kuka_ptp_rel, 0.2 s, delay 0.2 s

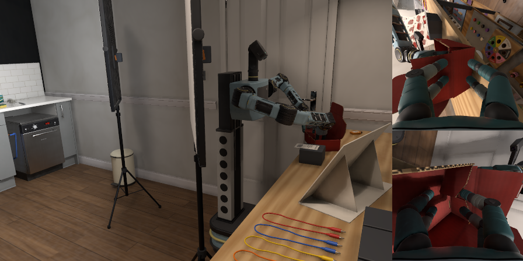R joints 75 13 -94 73 132 -54 -78, 419 142 876, -36 73 -58, -26 52 81, 46, tips 18 -50 132, 19 12 130, -19 11 130, -19 -50 132. L joints 32 100 -72 131 -5 22 62, 361 199 886, 41 -80 -44, -20 39 -90, 35, tips 18 26 131, 19 -25 131, -19 -25 131, -19 25 131. Torso joints 654. Base. Camera 742 -1769 1392, -52 82 -25, 85 53 -4

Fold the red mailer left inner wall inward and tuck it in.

R: PTP_REL {A1 -1.65, A2 0.55, A3 1.46, A4 -0.59, A5 1.22, A6 -0.77, A7 -1.65}
R: GRIP(48.9)
R: SET_index({index_x 0.0, index_y 3.6, index_z 1.2})
R: SET_middle({middle_x 0.0, middle_y 3.1, middle_z 0.9})
L: PTP_REL {A1 -7.62, A2 1.42, A3 10.55, A4 1.51, A5 -11.03, A6 -0.81, A7 14.40}
L: GRIP(35.4)
